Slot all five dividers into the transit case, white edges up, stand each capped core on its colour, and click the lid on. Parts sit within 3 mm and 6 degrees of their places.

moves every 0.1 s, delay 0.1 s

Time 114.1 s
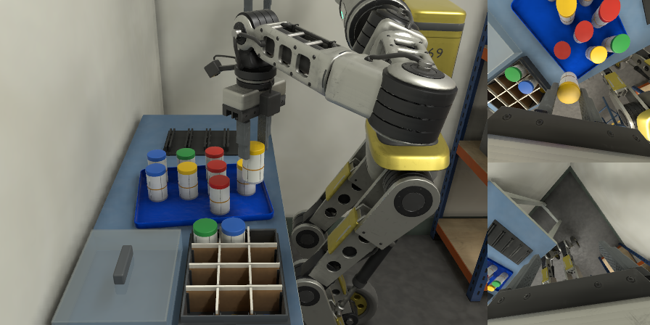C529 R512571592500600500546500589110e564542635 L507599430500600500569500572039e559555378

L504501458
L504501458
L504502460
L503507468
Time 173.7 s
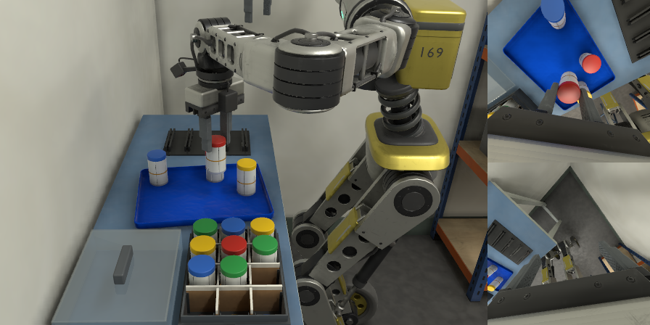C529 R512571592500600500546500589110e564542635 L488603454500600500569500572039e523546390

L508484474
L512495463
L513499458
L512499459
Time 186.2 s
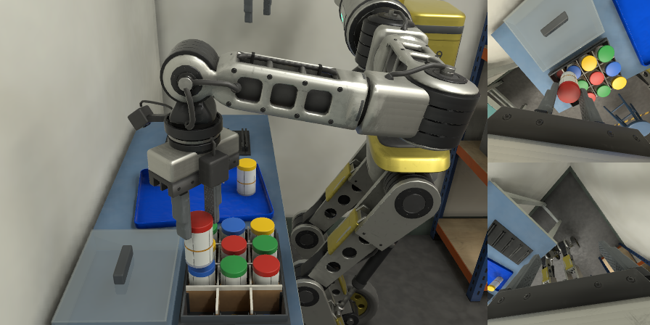C529 R512571592500600500546500589110e563543634 L487597372500600501569500572039e558553378

L501517491
L500518498
L500514500
L500507500
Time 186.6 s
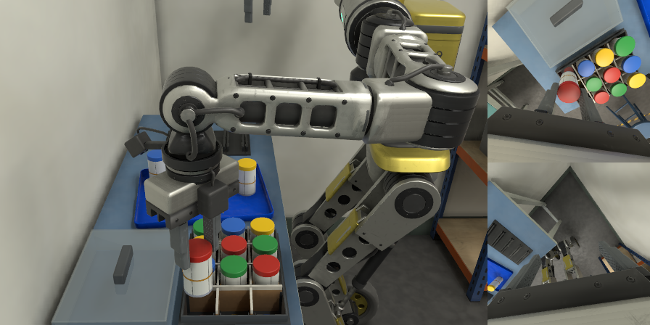C529 R512571592500600500546500589110e563543634 L487604368500600500569500572039e559553378

L500502500
hold
hold
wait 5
Re501496501 L501504500e501494500
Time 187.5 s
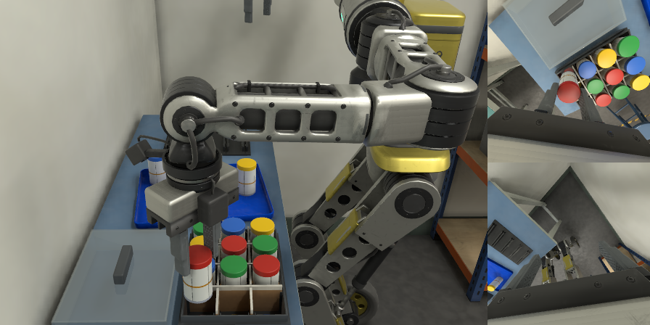C529 R512571592500600500546500589110e563543634 L487605368500600500569500572039e559553378

L502508500
L502512500
L501514499
L500513499
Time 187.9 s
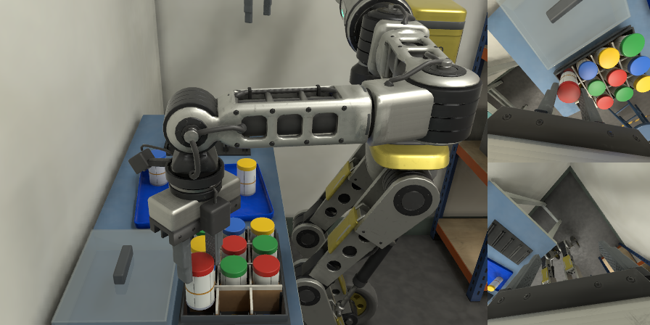C529 R512571592500600500546500589110e564542635 L488610368500600500569500572039e559552378

L500514500
L500514501
L500514500
L500513500
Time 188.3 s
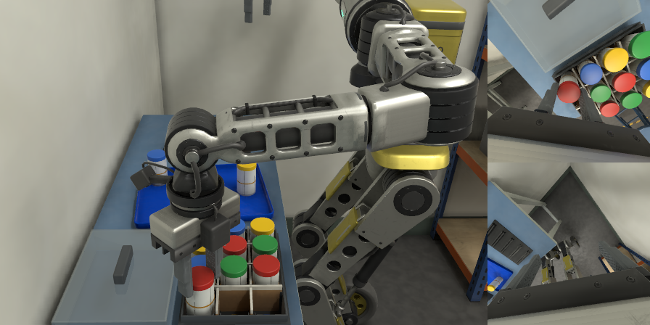C529 R512571592500600500546500589110e564542635 L488616368500600500569500572039e559552378

L500511500
L500508500
L500505500
L500503500
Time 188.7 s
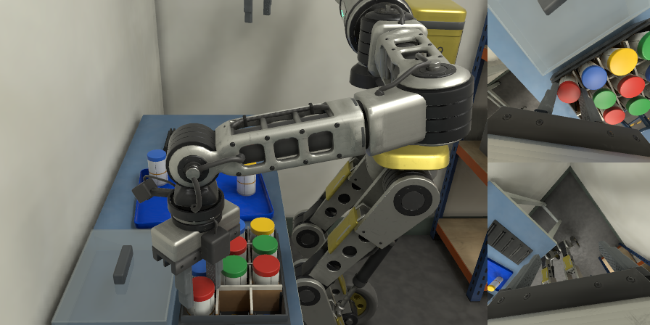C529 R512571592500600500546500589110e563542635 L487620368500600500569500572039e558552378

hold
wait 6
L500501500500500500515
hold
L500500500
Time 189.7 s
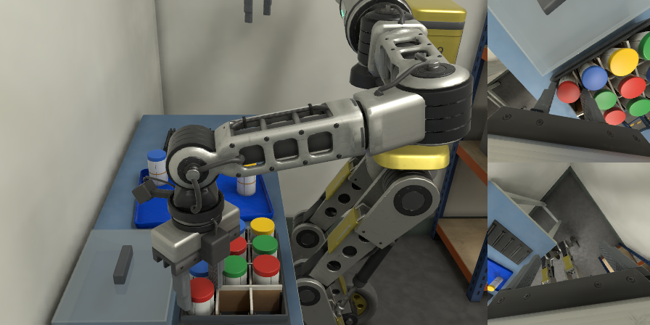C529 R512571592500600500546500589110e564542635 L487620368500600500569500572054e558552378

hold
hold
hold
L500493500
L500485500
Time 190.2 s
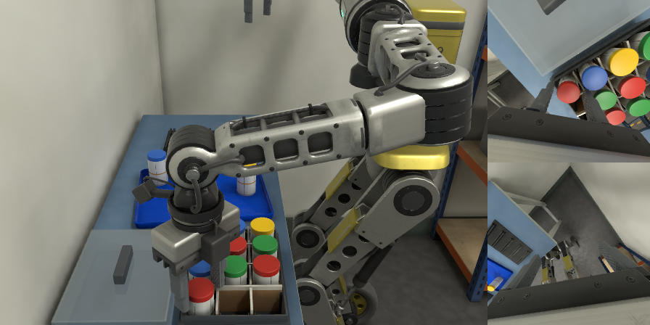C529 R512571592500600500546500589110e563542635 L488620368500600500569500572054e558552378

L500478502
L501475506
L504481521
L507491536
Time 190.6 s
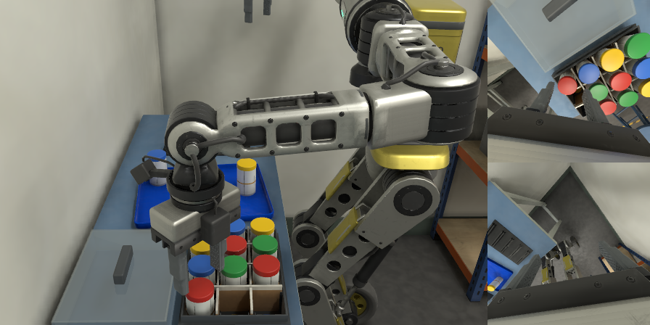C529 R512571592500600500546500589110e563542635 L488610370500600500569500572054e560551378

L508497544
L508500546
L509501546
L509500546
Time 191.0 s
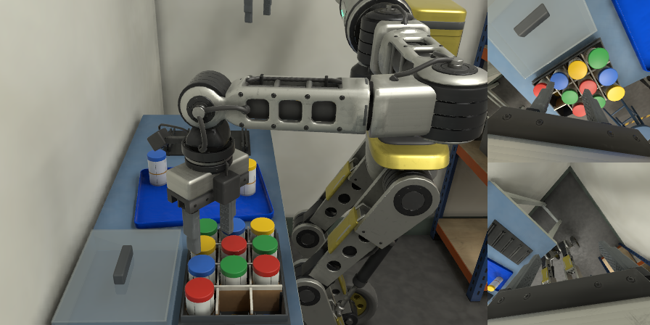C529 R512571592500600500546500589110e563542635 L491609389500600499569501572054e563551378

L509499547
L509500548e491504500
L509500548
L509499548
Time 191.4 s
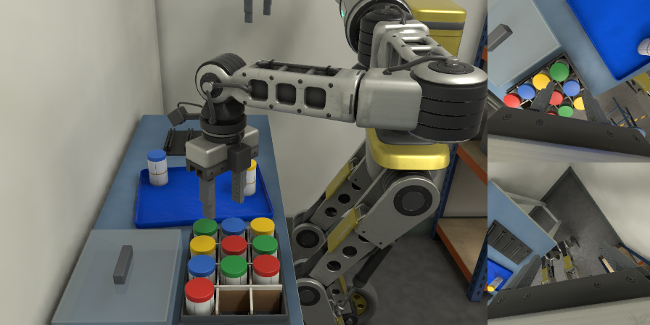C529 R512571592500600500546500589110e563543635 L495609410500600499569501572054e559552378

L509499549
L508501549
L509502548
L509501548
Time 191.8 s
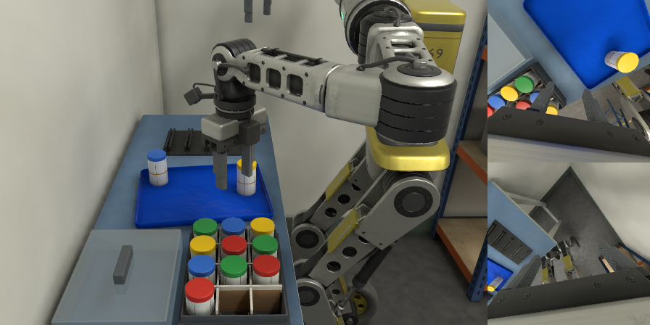C529 R512571592500600500546500589110e563543635 L499609431500600499569501572054e547552380

L509500548e459499512
L509501546
L507507537
L505515526
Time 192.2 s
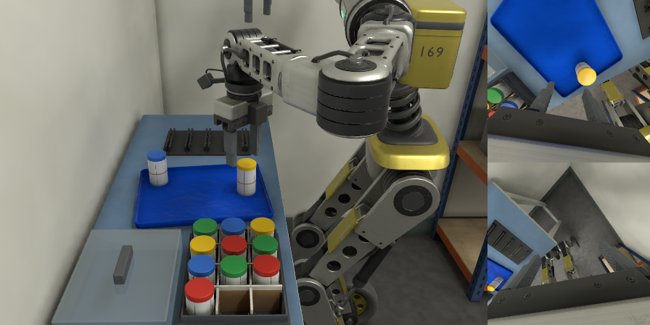C529 R512571592500600500546500589110e563542635 L503609451500600500569501572054e530553386

L503519514
L501520505e495503502
L500517501
L499513500
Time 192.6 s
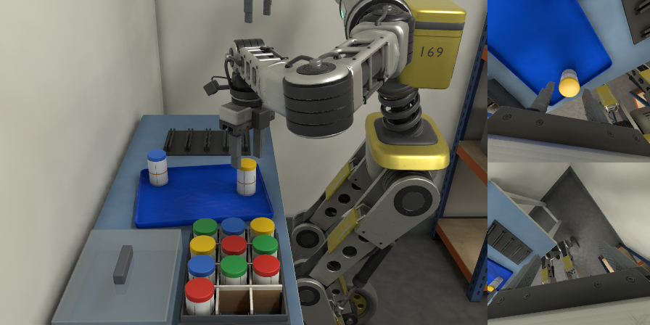C529 R512571592500600500546500589110e563543635 L504618457500600500569500572054e525555388

L500507500
hold
hold
hold
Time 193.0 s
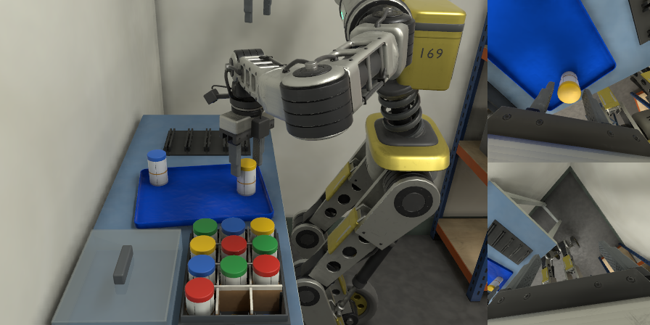C529 R512571592500600500546500589110e563543635 L504620457500600500569500572054e525556389

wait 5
L500500500500500500480
hold
hold
hold
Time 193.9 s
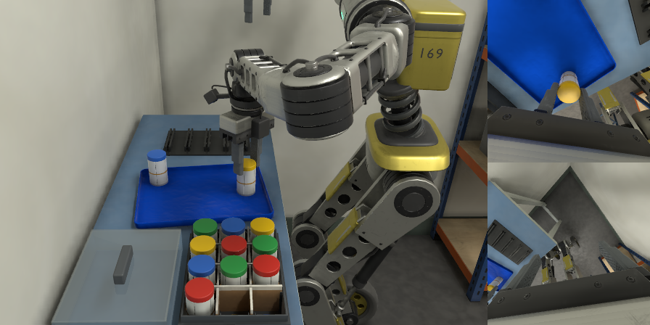C529 R512571592500600500546500589110e563543635 L504620457500600500569500572039e526556388

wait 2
L500493500
L499486500
L499478500
L500472501
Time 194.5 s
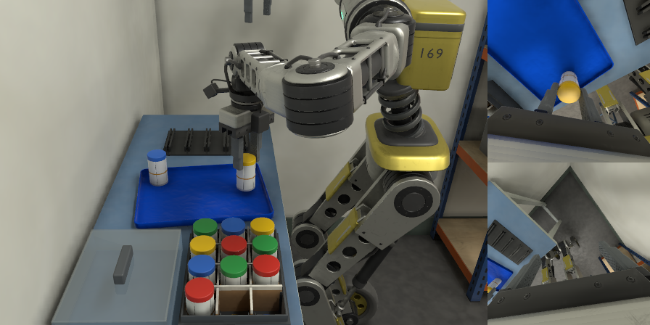C529 R512571592500600500546500589110e563543635 L504614457500600500569500572039e526554388

L501468500
L500466499
L499469492
L499474482
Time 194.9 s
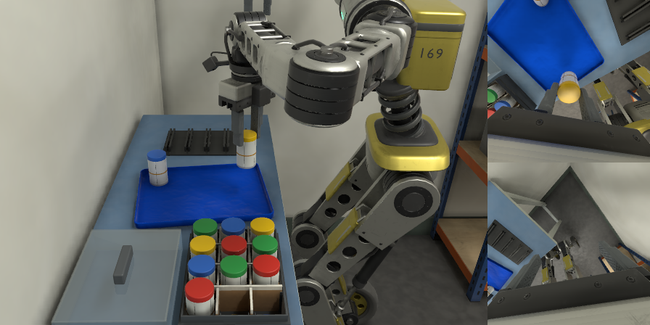C529 R512571592500600500546500589110e563543635 L504600455500600500569500572039e527550387

L499485470
L498495461
L498500457
L498501456
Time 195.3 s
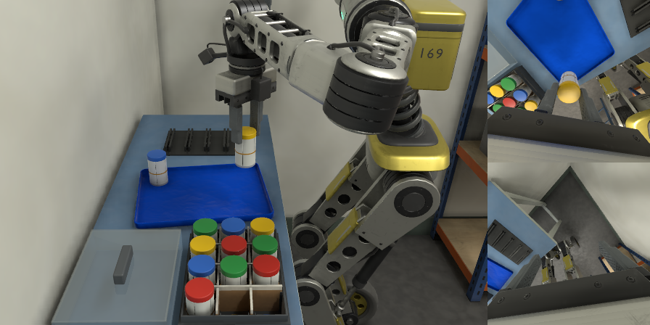C529 R512571592500600500546500589110e563543635 L503596440500600501569500572039e543551381

L498500456
L497499457
L497499457
L497500456
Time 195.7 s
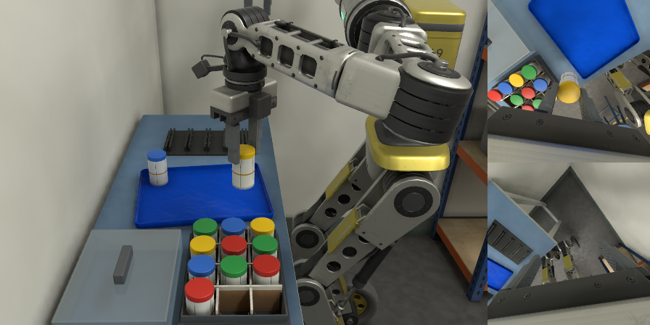C529 R512571592500600500546500589110e563543635 L502596421500600501569500572039e559552378

L497500456
L497500457
Re499500500 L497500458e515504500
L497499458
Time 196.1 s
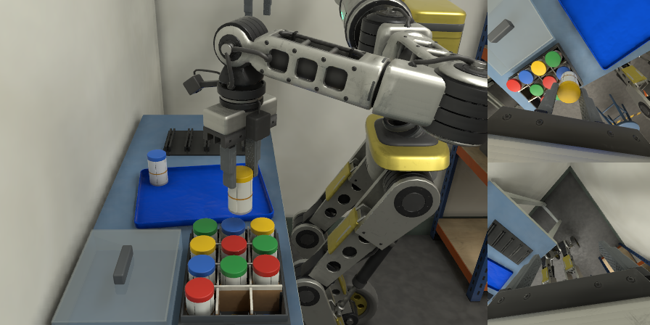C529 R512571592500600500546500589110e563543635 L501596402500600501569500572039e568552378

L498500457
L499501456
L498500456
L497500457
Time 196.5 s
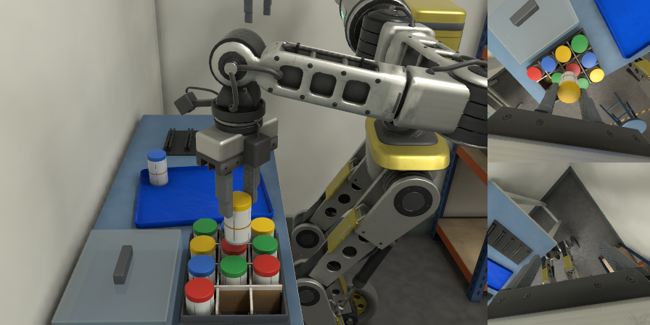C529 R512571592500600500546500589110e563543635 L500596382500600501569500572039e571552378

L497502460
L497506466
L498513479e498502500
Re501497500 L500518492
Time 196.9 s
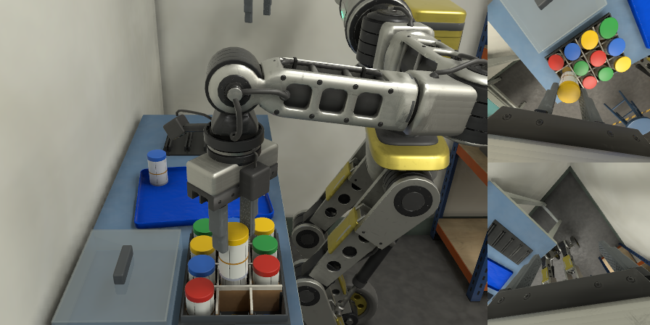C529 R512571592500600500546500589110e563543635 L499599368500600500569500572039e570552378

L500516499e501502501
L500513500
L499508500
L500502500
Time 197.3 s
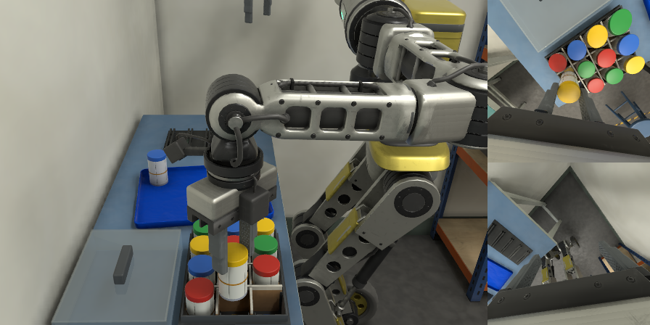C529 R512571592500600500546500589110e563543635 L499605368500600500569500572039e571553378

hold
hold
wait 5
L501504500
L501509500
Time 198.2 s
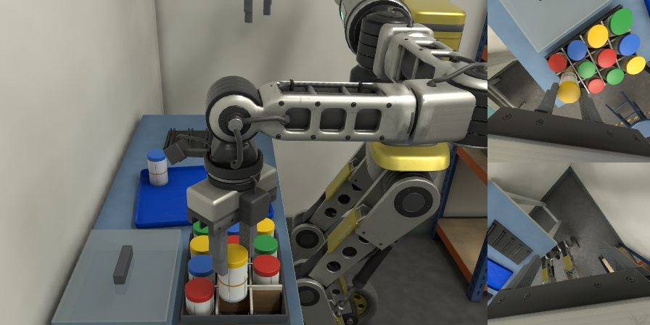C529 R512571592500600500546500589110e563543635 L499606368500600500569500572039e571553378

L501512501
L501514501
L501514500
L501515500
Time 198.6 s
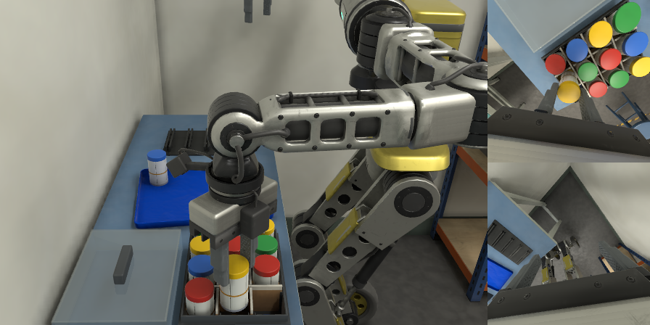C529 R512571592500600500546500589110e563543635 L500612368500600500569500572039e571552378

L500515500
L500514500
L500513500
L500511501
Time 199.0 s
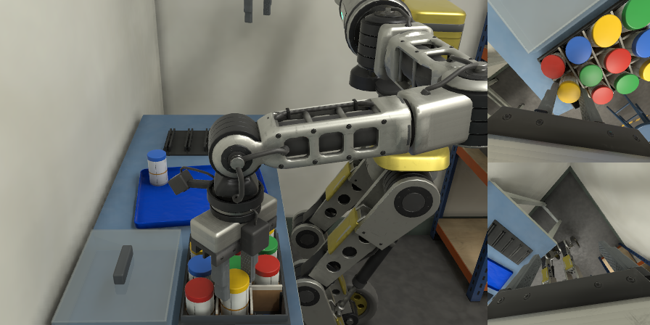C529 R512571592500600500546500589110e563543635 L500618368500600500569500572039e571552378

L500508501
L500506500
hold
hold
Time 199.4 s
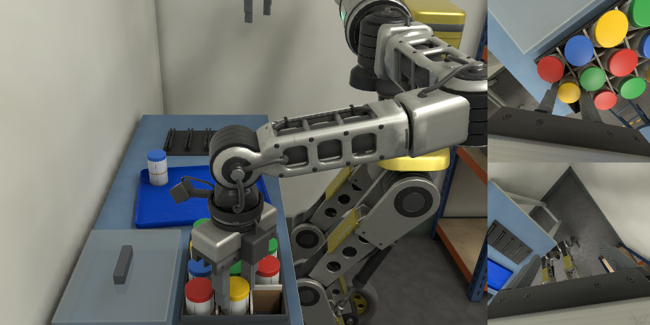C529 R512571592500600500546500589110e563543635 L500620368500600500569500572039e570552378

L499502500
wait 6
L500501499
hold
L500501498
L500502498
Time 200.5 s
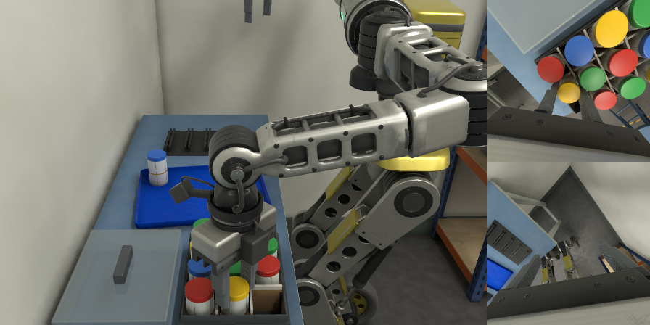C529 R512571592500600500546500589110e563543635 L500620368500600500569500572039e570552378

hold
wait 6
L500502498500500500515
hold
L500501499
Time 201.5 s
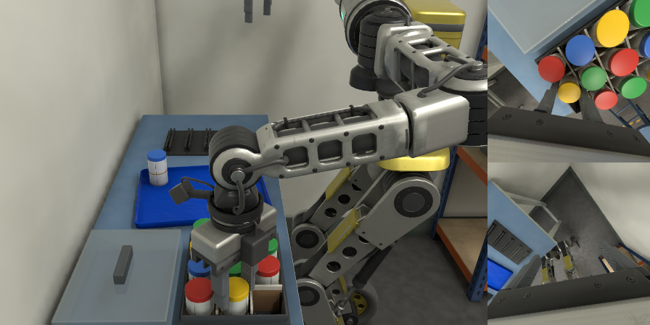C529 R512571592500600500546500589110e563543635 L500621367500600501569500572054e570552378

hold
hold
hold
L500494500
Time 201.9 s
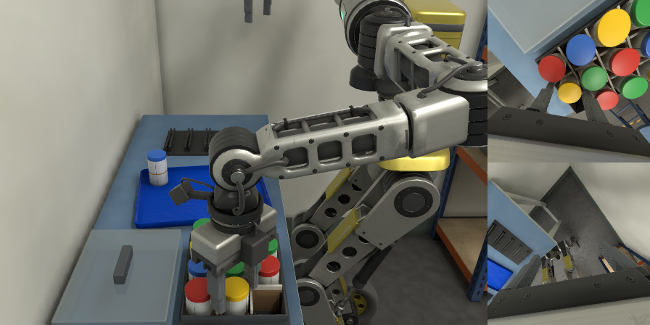C529 R512571592500600500546500589110e563543635 L500620368500600500569500572054e570552378

L500486500
L499478501
L498475504
Re500499500 L493480516e496503500
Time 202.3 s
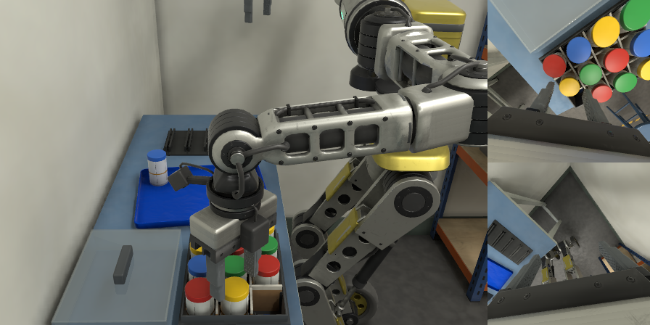C529 R512571592500600500546500589110e563543635 L499612368500600500569500572054e571552378

L487487530
L482494539
L481500542
L480501543
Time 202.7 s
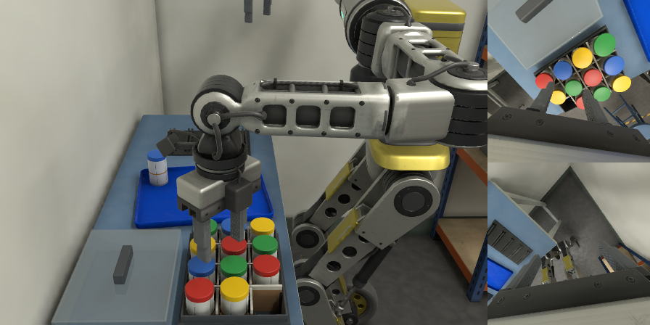C529 R512571592500600500546500589110e563543635 L492609384500600500569500572054e564552378

L480501543
L480501543
L480501543
L480500543
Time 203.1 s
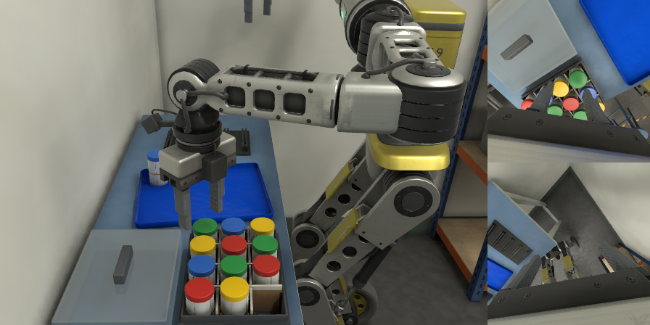C529 R512571592500600500546500589110e563543635 L483609403500600500569500572054e551552379

L479499543
L479499543
Re500501500 L480499543e463496513
L482499544
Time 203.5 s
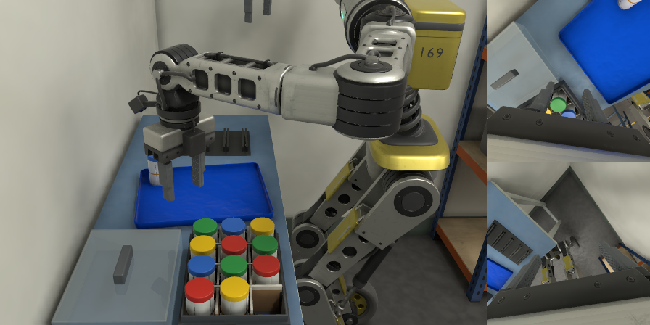C529 R512571592500600500546500589110e563543635 L474609422500600500569500572054e535551383

L483498545
L482500546
L480500545
L479500544
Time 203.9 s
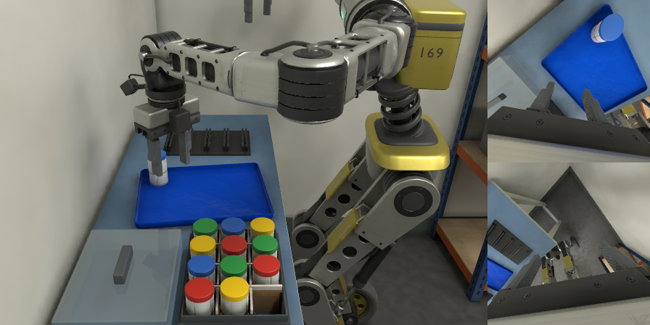C529 R512571592500600500546500589110e563543635 L466608442500600500569500572054e519551393

L480500543
L481500542
L482501539e473498531
L486509531
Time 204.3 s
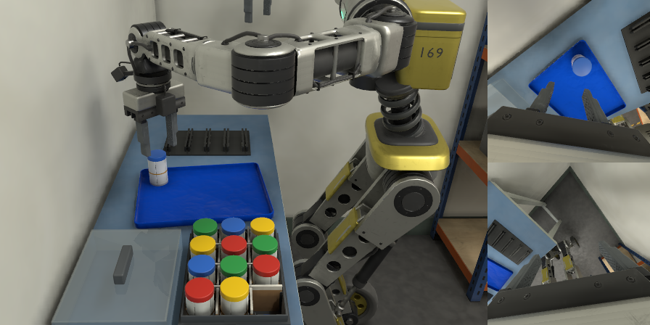C529 R512571592500600500546500589110e563543635 L458609460500600500569500572054e506551406

L490517522
L495521511
L498519503
L500517500
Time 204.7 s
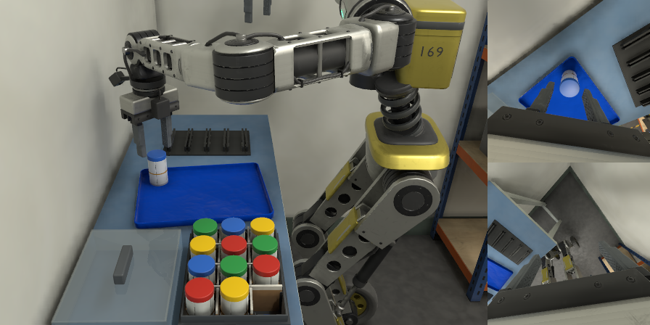C529 R512571592500600500546500589110e563543635 L455616466500600500569500572054e502554412

L500514500
L500508500
hold
hold
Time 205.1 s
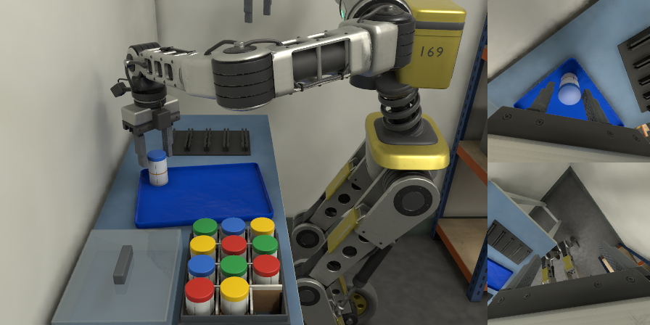C529 R512571592500600500546500589110e563543635 L455620466500600500569500572054e502556412

hold
L500500500
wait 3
L502500500500500500494
L503499500500500500480
hold
hold
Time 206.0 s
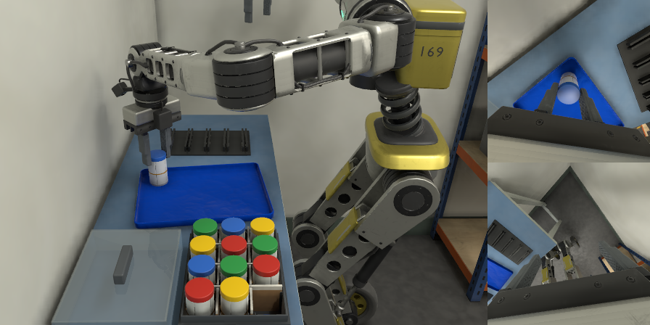C529 R512571592500600500546500589110e563543635 L456620466500600500569500572039e502556411

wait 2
L501500500
hold
L500500500
hold
L500499500
L500493500
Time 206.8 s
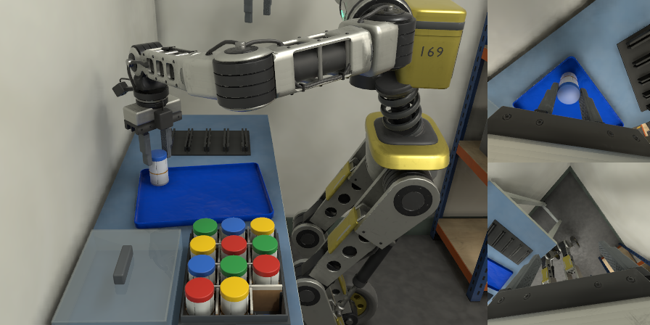C529 R512571592500600500546500589110e563543635 L456620466500600500569500572039e502556411

L500485500
L500476500
L499471499
L499468499e500483501
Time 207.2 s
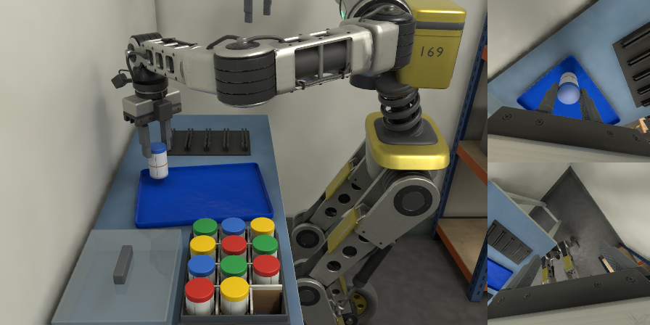C529 R512571592500600500546500589110e563543635 L456612466499600500569500572039e502552410

Re501498500 L500468499
L504470492
L509475483
L516487473
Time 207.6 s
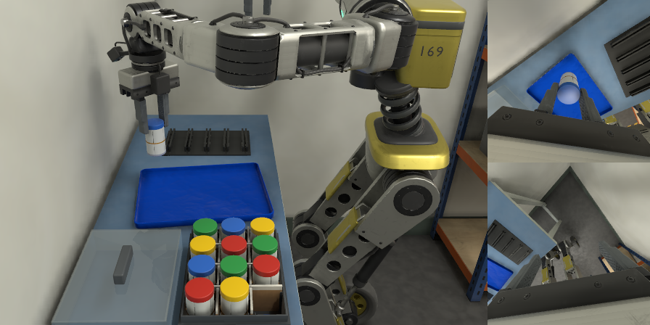C529 R512571592500600500546500589110e564542635 L457599463499600500569500572039e505545407

L521497465
L523501461
L524501460
L523501461
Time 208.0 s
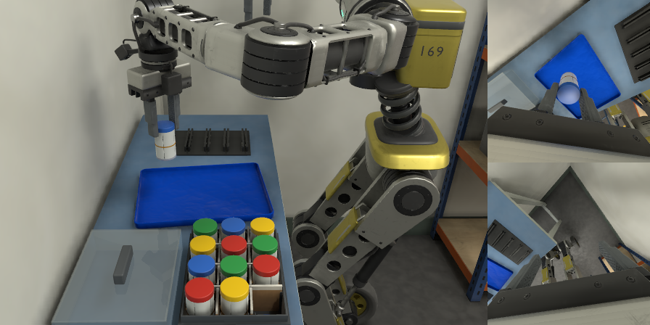C529 R512571592500600500546500589110e564542635 L466597448499600501569500572039e518547394

L522500461
L522499461
L522499460
L523501460
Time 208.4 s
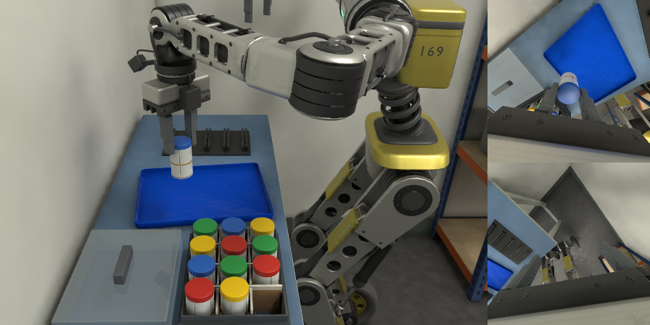C529 R512571592500600500546500589110e564542635 L476597431499600501569500572039e534549384

L523502461
L522501461
L521499461
L521499462
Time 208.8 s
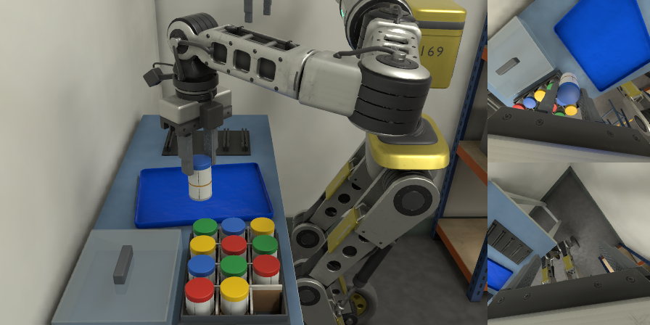C529 R512571592500600500546500589110e564542635 L486597413500600501569500572039e551551379

L521499462e533508496
L522499462
L522499462
L523499462
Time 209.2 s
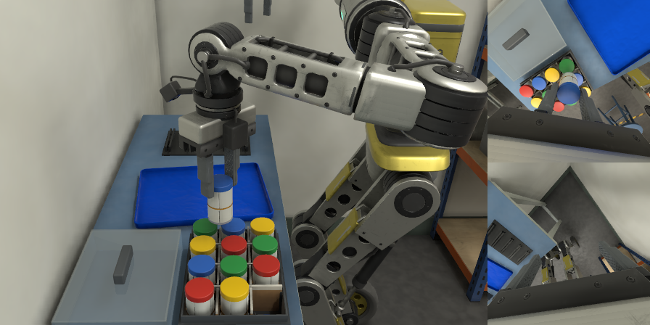C529 R512571592500600500546500589110e563543635 L495597397499600501569500572039e566553378

L523500461e528505503
L521500461
L520501461
L519503464
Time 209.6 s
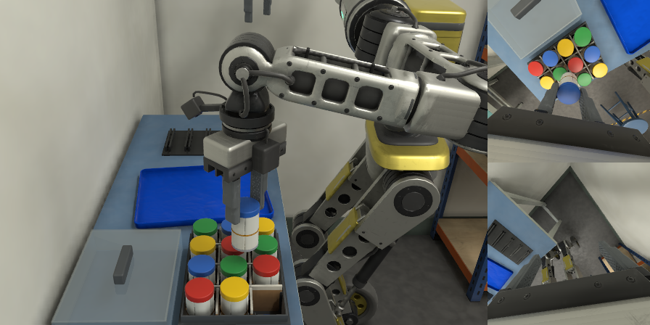C529 R512571592500600500546500589110e563542635 L505597380500600501569500572039e577555379

L516505470e513504503
L510511481
L505516491
L502517497
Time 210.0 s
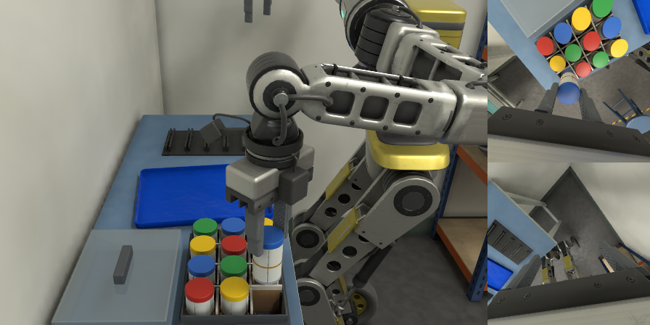C529 R512571592500600500546500589110e563542635 L511601369500600501569500572039e582556380

L501513499
L500507500
L500502500
hold
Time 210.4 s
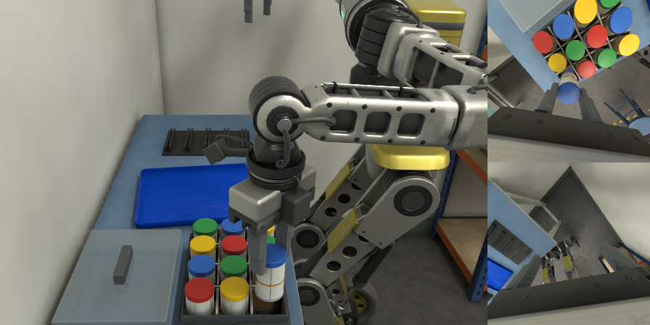C529 R512571592500600500546500589110e563542635 L511605368500600500569500572039e583556380

L500500500
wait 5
L500505500
L499510499
L499513499
